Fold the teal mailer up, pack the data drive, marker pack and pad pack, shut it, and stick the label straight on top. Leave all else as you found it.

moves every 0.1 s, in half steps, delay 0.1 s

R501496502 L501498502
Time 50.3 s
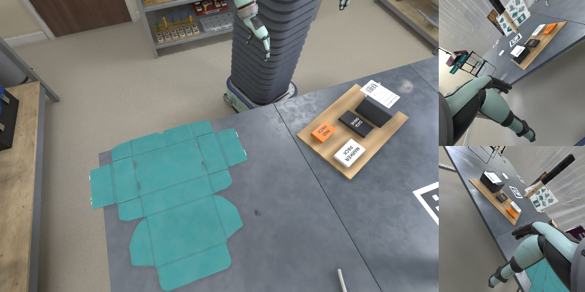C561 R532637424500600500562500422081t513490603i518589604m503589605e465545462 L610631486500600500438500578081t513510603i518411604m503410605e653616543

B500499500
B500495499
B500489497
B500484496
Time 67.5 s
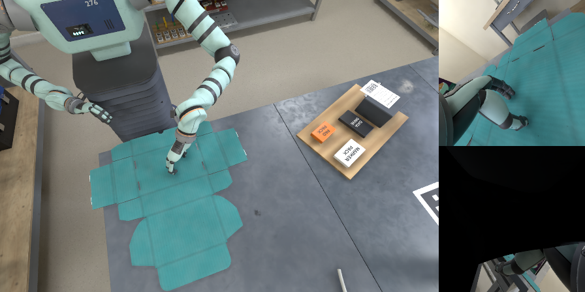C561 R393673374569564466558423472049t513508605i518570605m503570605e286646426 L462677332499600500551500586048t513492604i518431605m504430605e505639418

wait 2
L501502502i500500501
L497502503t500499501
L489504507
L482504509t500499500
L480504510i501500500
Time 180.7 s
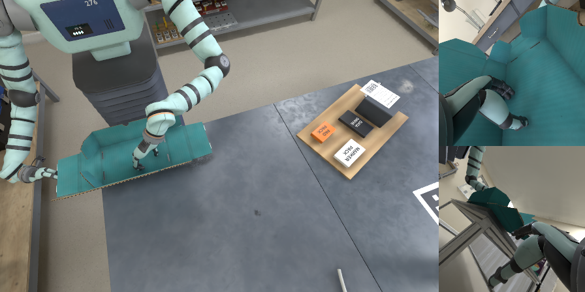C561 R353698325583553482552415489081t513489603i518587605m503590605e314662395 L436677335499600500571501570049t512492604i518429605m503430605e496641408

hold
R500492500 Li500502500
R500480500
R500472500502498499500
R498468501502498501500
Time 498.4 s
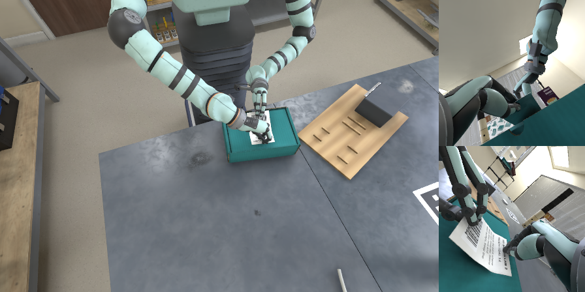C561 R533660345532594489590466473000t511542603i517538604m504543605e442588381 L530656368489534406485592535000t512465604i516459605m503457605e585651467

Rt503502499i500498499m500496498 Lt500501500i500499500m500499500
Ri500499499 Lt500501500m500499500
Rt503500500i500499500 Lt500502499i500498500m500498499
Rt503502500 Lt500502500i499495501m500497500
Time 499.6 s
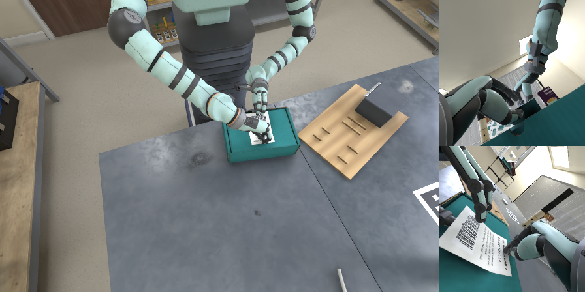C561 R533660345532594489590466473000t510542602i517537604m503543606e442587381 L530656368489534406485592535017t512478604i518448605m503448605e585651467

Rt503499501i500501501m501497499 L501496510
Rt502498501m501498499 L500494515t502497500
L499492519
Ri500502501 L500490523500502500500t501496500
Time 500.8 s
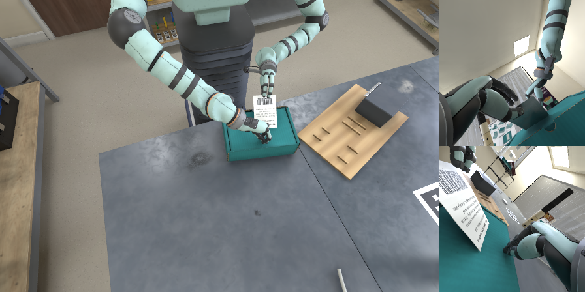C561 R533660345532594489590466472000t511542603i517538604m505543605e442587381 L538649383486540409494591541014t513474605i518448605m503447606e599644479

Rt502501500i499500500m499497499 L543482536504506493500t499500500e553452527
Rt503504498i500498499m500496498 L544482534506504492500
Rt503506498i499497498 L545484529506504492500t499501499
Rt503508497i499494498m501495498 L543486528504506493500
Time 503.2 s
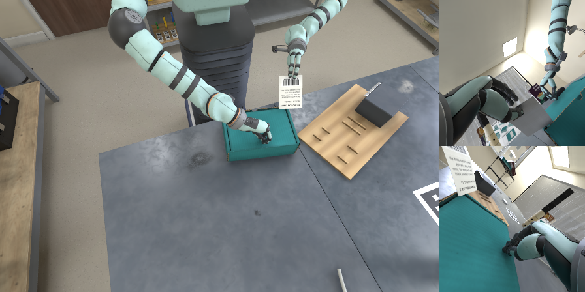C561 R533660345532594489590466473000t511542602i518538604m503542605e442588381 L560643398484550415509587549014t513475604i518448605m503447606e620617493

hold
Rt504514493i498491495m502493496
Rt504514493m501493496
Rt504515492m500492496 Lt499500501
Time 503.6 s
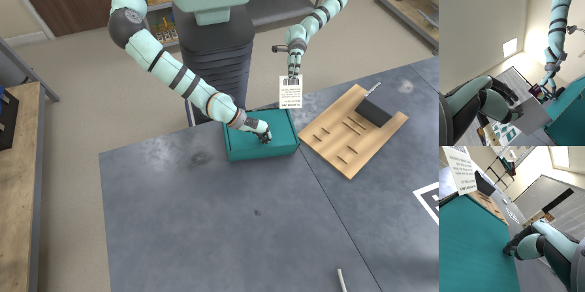C561 R533660345532594489590466472000t511543602i517537604m504542605e442588381 L560643398484550415509587549015t513475604i518448605m503447606e620617493

Rt504517491i497490495m500491496
Ri497491495 Lt500496501i500504501m500506500
Rt502502500i498500500m501497499 Lt500494500
Rt502500500i499500500 Lt500494500i500505500m500506500
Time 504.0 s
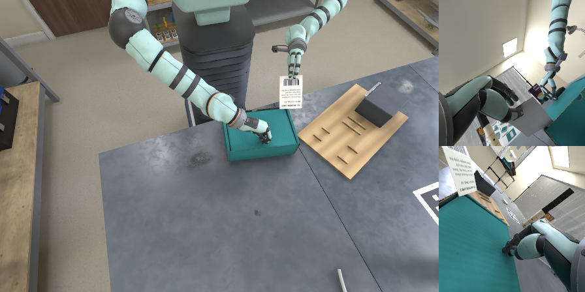C561 R533660345532594489590466473000t512545601i518536603m503542605e442588381 L560643398484550415509587549013t512475605i518449605m503448606e620617493

Rt503512494i498492496m501493497 Lt500494499i500507499m500506499
Rt503511494i499492496m501493497 Lt500494500i500507500m500505500
Rt503513494i498491496 Lt500495500
Rt503513494m501492497 Lt500498499i500501499m500501499
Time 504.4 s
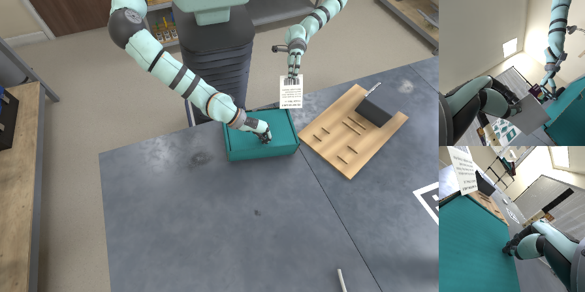C561 R533660345532594489590466473000t512545602i518537603m503542605e442588381 L560643398484550415509587549000t513468605i518456606m503456605e620617493

Rt504513493i499491495 Lt501493497i499504498m501502498
Rt502497501i499501500m500498499 Lt501488494i499507496m501504497
Rt501496502i499502501m500499500 Lt502487495i499508497
Rt503512494i498492496m500493496 Li499508497m500505498
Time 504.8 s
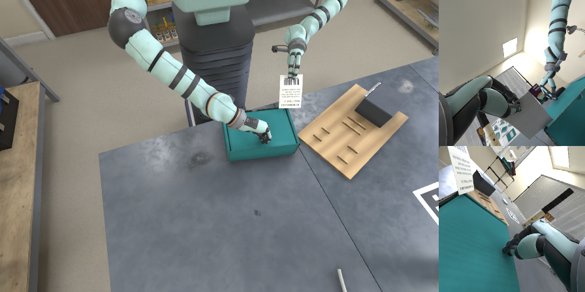C561 R533660345532594489590466473000t512545602i518537603m504542605e442587381 L560643398484550415509587549000t513466604i518457605m504457605e620617493

Rt504514493i498490495
Rt503506497i499495498m501495498
R496498501t501496502i499502501m501498500 L496494501
R494488502t502497501i499501500 L496484501497496503500
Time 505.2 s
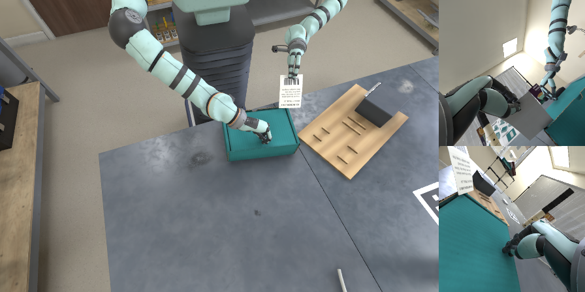C561 R533660345532594489590466473000t512545601i518537604m503542604e442588381 L560643398484550415509587549000t513466604i517457605m503457605e620617493

R492480500i499500500 L496474501493494504500
R488476501t501495502i500502501m500499500 L495474503491494505500
R485480504t503510495i499492496m501494496 L494480502491494505500
R480482503t502505498i499495498m501496498 L491488498493494504500
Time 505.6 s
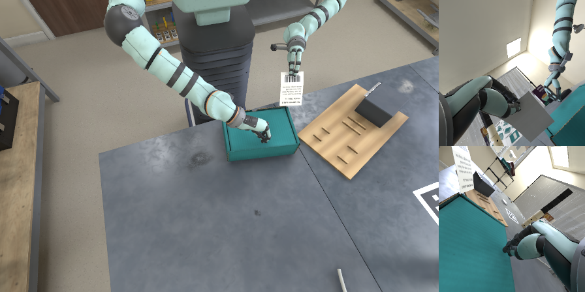C561 R532658345532594490590466472000t511544602i518539604m503542605e441585381 L559640398485547413506588547000t513466604i517457605m503458605e619619494

R478484502t503502499i500496498m501497498 L488494495493494504500
R473488501t504507497i501494497m501495498 L485498490493494504500
R469490502502502499500t503508497 L481502484493496504500
R468490504t503507497 L473502478493496504500
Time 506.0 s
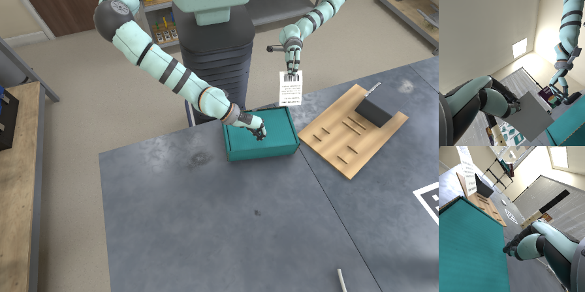C561 R527654345532594489590466472000t511543602i517538604m503542605e436582381 L557638396488541409500591541000t513466604i517457605m503458605e616625493

R466492505t503506498i499496498m500496498 L470502473495494503500e472542466
R468494504t502504499i500497499 L467504470495494503500
R472496505t503506498i500496498 L464506468495496503500
R485496504t503504499i500497499m501497499 L466506466493496504500
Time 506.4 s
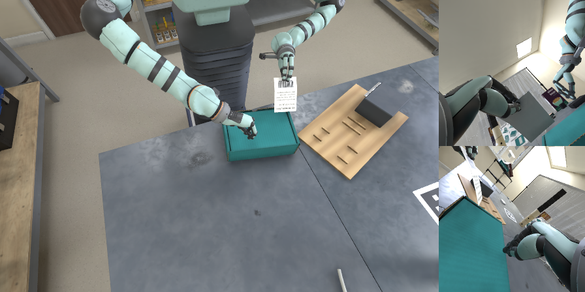C561 R520653346532594490590466471000t511542602i517538604m503542605e429581381 L551639390491536407495593536000t513466604i517457605m503458605e610635487

Rt501494502i500503501m501500500 L466506468493496504500
L467504471495496503500
Rt501494502 L472504472497496503500t500489496
Rt501498501i499500500m500499499 L474506474499496502500e470518467
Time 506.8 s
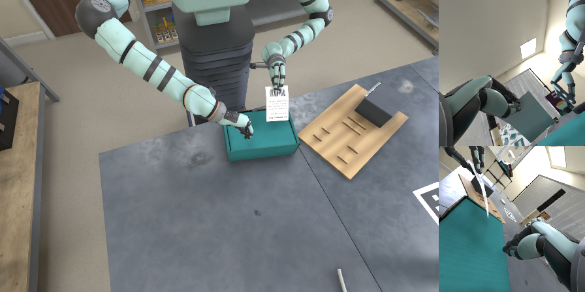C561 R518653346532594490590466471000t512542603i518540605m503542605e427580382 L544641382493531405491595531000t513466604i517457605m503458605e601643479

Rt502500500i499499499m500498499 L473506476499498502500
Rt502501500i499498499 L473506478498498501500
Rt503506498i499494498m500496498 L475506478496498501500
Rt503511495i499491496m501494497 L478508479
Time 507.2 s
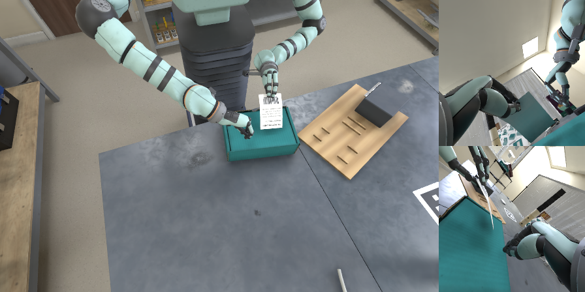C561 R518653346532594490590466471000t511542603i517539604m503542605e428580382 L538643376495529404489595529000t512466604i517457605m503457605e594647473

Rt503507497i499494498m501495498 L480508479499500502500
Rt502504498i499496498m501496498 L480506480498498501500
Rm500497498 L481506482498498501500
Rt502504498 L481508482
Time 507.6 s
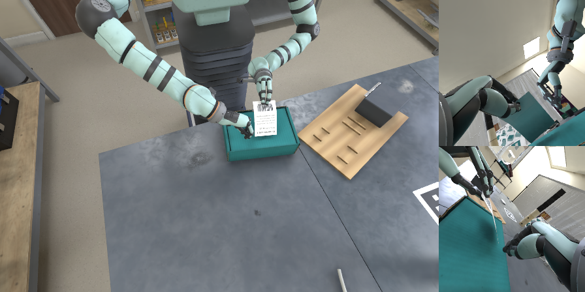C561 R518653346532594490590466471000t511543603i517539604m503542605e428580382 L533645371496526404488596527000t512466604i517457605m503457605e588650468

Rt503510495i499492496m501495497 L486506485
Rt504513494i499490496m501493497 L492502494501498502500
Rt504515493i499489495
Rt504514493m501493496 L499496502500500500500
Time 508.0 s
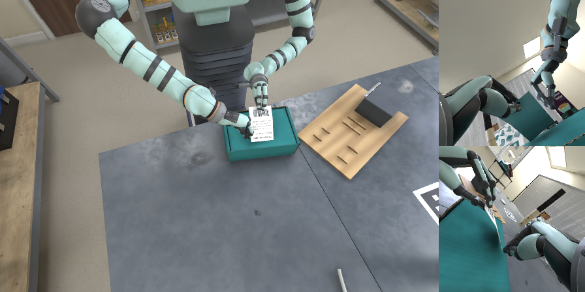C561 R518653346532594490590466471000t511543602i517539604m503542605e428580382 L530647367497526403487596526000t512466604i517457605m503457605e583651465

Rt502504498i500496498m501497498 L501496502
Rt502498501i499500500m500499499
Rt501500500i499499499m500498499
Rt503513494i498490496m500493497
Rt503512495i499491496m501494497
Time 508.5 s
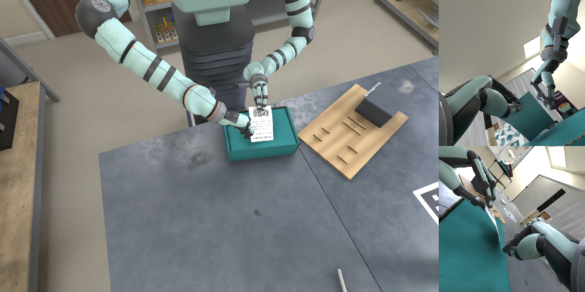C561 R518653346532594490590466471000t511542602i518539604m503542605e427580382 L530647367497526404487596526000t512466604i517457605m503457605e583651465

Rt503512494
Rt501495502i499503501m501500500
Ri498503501
Rt500497501i498501500m499499499
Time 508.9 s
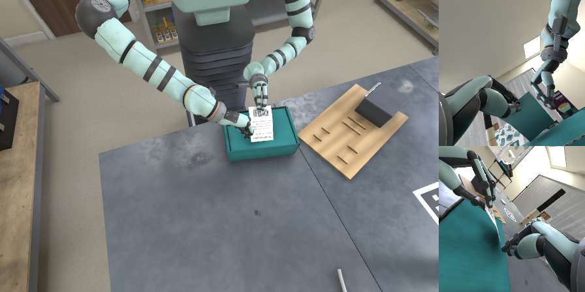C561 R518653346532594490590466471000t513543602i520538604m504542605e427580382 L530647367497526404487596526000t512466604i517457605m503457605e583651465

Rt501497501i499500500m499499499
Rt502508497i498493497m500495498
Rt503512495i498491496m501494497
Rt503507497i499494497m501496498
Rt503505498i500495498
Rt503507497i500494498
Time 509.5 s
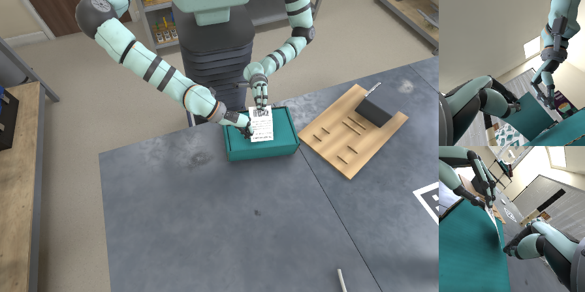C561 R518653346532594490590466471000t511542603i517539604m503542605e427580382 L530647367497526404487596526000t512466604i517457605m503457605e583651465

Rt503508496i499493497m500495497
Rt502504498i499496498m500497498
Rt502501500i500498499m500498499
Rt503505498i499496498m501497499
hold
Rt502500500i500499500m500498499 L501498502499502498500
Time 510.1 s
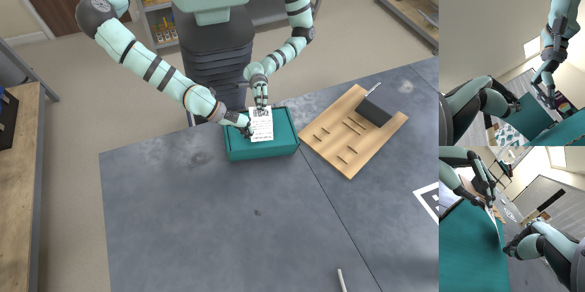C561 R518653346532594490590466471000t511542603i517539604m503542605e427580382 L530647367497526404487596526000t512466604i517457605m503457605e583651465

Rt503506498i500496498m500497498 L501498502500502494500
L500498500500504492500
Rt502501500i499499500m501498499 L500500500501504489500
Rt502498501i500501501m501499500 L500502500501504487500
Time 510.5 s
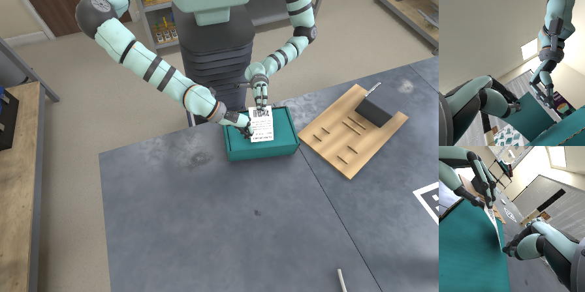C561 R518653346532594490590466471000t511542603i518539604m503541605e427580382 L530647367496526404492596527000t512466604i517457605m503457605e585650465

Rt502498501 L500502500501504489500e517486487
Rt502503499i499497499m500497499 L500502500502504491500
Rt502506498i499495498m500496498 L499504502
L499506504501502498500
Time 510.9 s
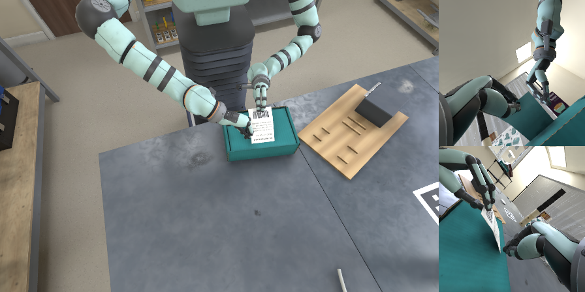C561 R518653346532594490590466471000t511542603i518540605m503542606e427580382 L530648367495528404500596528000t512466604i517457605m503457605e588648463

Rt502500500i500499500m501498499 L500508506504500499500
Rt502497501i500501500m501499499 L498510507504500499500
Rt502496501m500500499 L498510507504500499500
Rt502498501m500499499 L500510508504500501500
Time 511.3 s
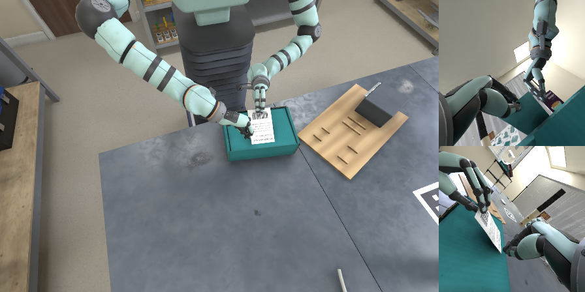C561 R518653346532594490590466471000t511541603i518540605m504542605e427580382 L530651368495530405501595530000t512466604i517457605m503457605e588648464

Rt502501500i499499500m500498499 L500510508504500501500
Rt502503499i499497499 L500510506506500500500
Rt502502499i499498499 L498510507506500500500
Rt502503499i500497499 L500506506504500501500
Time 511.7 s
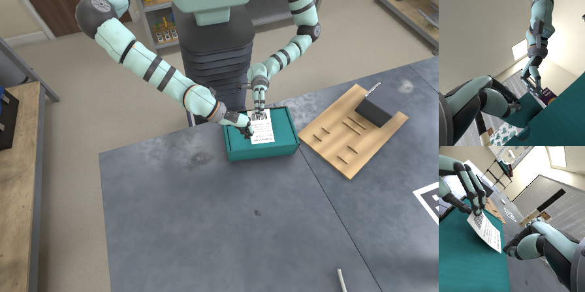C561 R518653346532594490590466471000t511542603i517540605m503542605e427580382 L530654369495534406501594534000t512466604i517457605m503457605e588649465

Rt503504498i500496498m501497498 L499504504
Rt503506498i499495498m501496498
Rt502503499i499497499m500497499
Rt503513494i498490496m500494497
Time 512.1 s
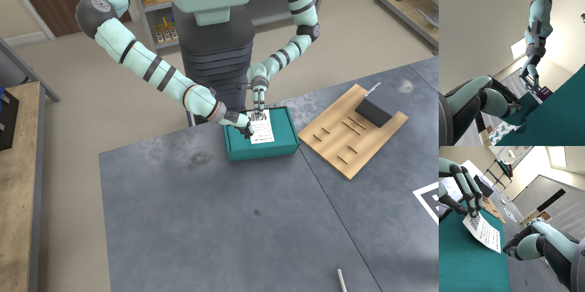C561 R518653346532594490590466471000t511542603i518539605m504542605e427580382 L530655369495536407500593536000t512466604i517457605m503457605e588649466

Rt503506498i499495498m500496498
Rt502497501i499502500m501499499
Rm501500500
Rt502498501i500501500m501499499
Rt503508497i499494498m500496498
L501496502
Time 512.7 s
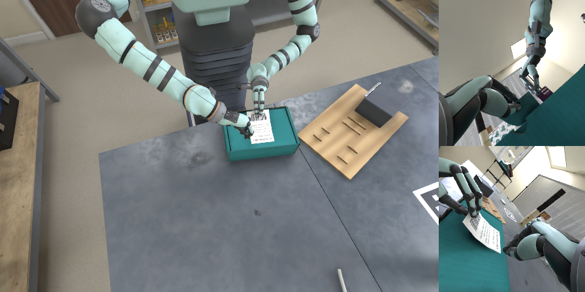C561 R518653346532594490590466471000t511541603i518539604m503542605e427580382 L530655369495536407500593536000t512466604i517457605m503457605e588649466

Rt502505499i499497499
Rt503504499m501497499
Rt503502499i500498499m501498499
Rt503499500i500499500
Rt502500500
Rt503505498i500497498m501497498
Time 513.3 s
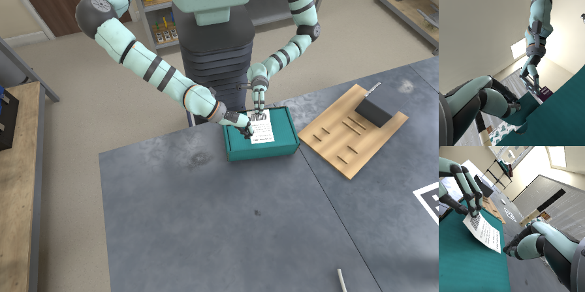C561 R518653346532594490590466471000t511541603i517539604m503542605e427580382 L530655369495536407500593536000t512466604i517457605m503457605e588649466

Rt503506498i499496498m501496498
Rt503507497i499495498
Rt504515493i499490495m500493496
Rt503513494i499491496m500493497
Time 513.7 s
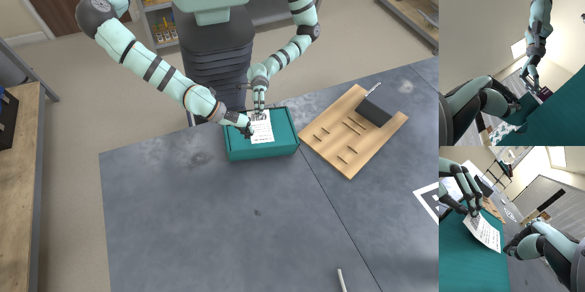C561 R518653346532594490590466471000t511542603i517539604m504542605e427580382 L530655369495536407500593536000t512466604i517457605m503457605e588649466

Rt504510496i500493497m501494497
Rt504509496m502495497
Rt504507497i501494497m501495497
Ri499495498
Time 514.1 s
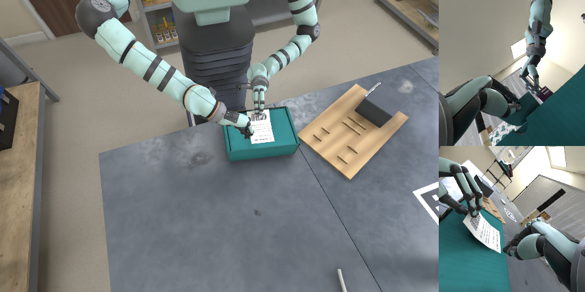C561 R518653346532594490590466471000t511542603i518538604m503542605e427580382 L530655369495536407500593536000t512466604i517457605m503457605e588649466

Rt503510496i499493497m500494497
Rt503513494i499491496m501494497
Rt503503499i499497499m501497499
Rt501497502i499502501m501499500
Rt501497501
Rt502496501
Rt502498500
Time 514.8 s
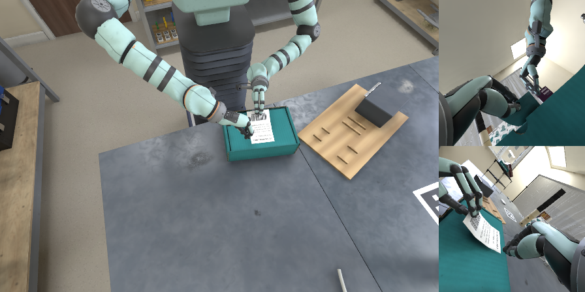C561 R518653346532594490590466471000t511542603i518540605m503543606e427580382 L530655369495536407500593536000t512466604i517457605m503457605e588649466

Rt502500500i500499500m500498499
Rt502505498i499496498m500496498 Lt499492497i500505498m500503498
Lt500498499i500502499m500501499
Rt503509496i499494497m501495497 Lt500501500i500499500m500499500
Rt504513494i499491496m501494496 L500496500t500501500i500498500m500498500
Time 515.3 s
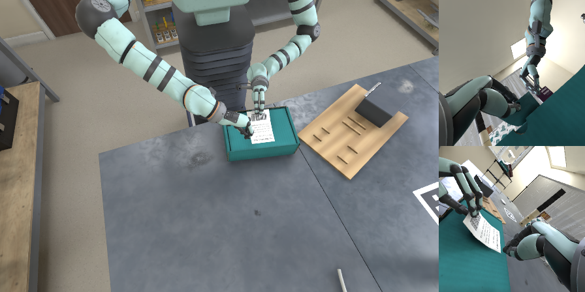C561 R518653346532594490590466471000t511542603i518539604m503542606e427580382 L530655369495536407500593536000t512466604i517457605m503457605e588649466

Rt504514493m501493496 Lt500502500i500498500m500498500
Rt504515493i499490495 L500498500t500503500i500497500m500497500
Rt504514493 Lt500507500i500493500m500492500
Rt504514494i500491496 Lt500509500i500493500m500492500
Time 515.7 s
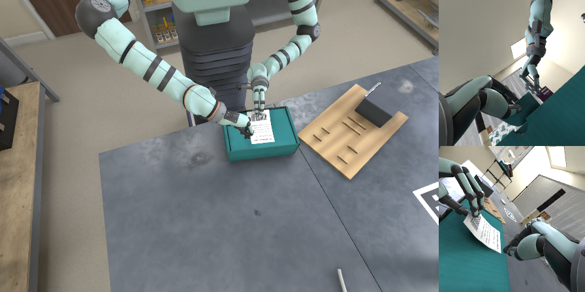C561 R518653346532594490590466471000t511542602i517539604m504542605e427580382 L530655369495536407500593536001t512468604i517455605m503455605e588649466

Ri500491495 Lt501509500i500494500
Ri500491496 Lt501507500
Rt504510496i501493497m500494497 Lt501505500
Rt503509496
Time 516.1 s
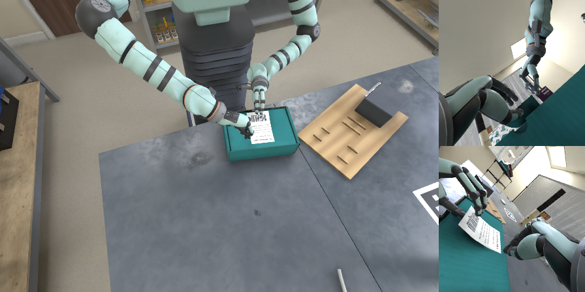C561 R518653346532594490590466471000t511542603i518538604m504542606e427580382 L530655369495535407500593536018t513478604i517448605m503447605e588649466

Rt501494502i498504502m500499500 Lt500501500
Rt501494502 Lt500499500
hold
Rt503509496i499493497m501495497 Lt500497500
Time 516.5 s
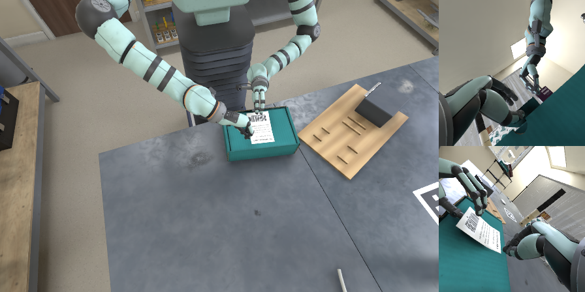C561 R518653346532594490590466471000t511541603i518540605m503543606e427580382 L530655369495535407500593536020t513480604i517447605m503447605e588649466

Lt500497501
Rt503510496i499493497m500494497 Lt500497501
Rt503511495i498492497m500494497
Lt500498500
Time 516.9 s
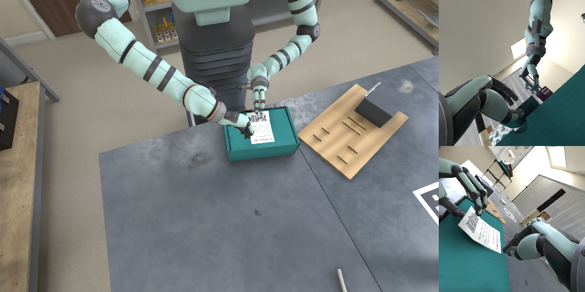C561 R518653346532594490590466471000t511542603i518539604m504542606e427580382 L530655369495536407500593536017t513477605i517447605m503447605e588649466

Rt503504498i500497498m501496498
Rt503502499i501498499m501497498
Rt504504499i501497499
Rt503509497i499495498m501495498
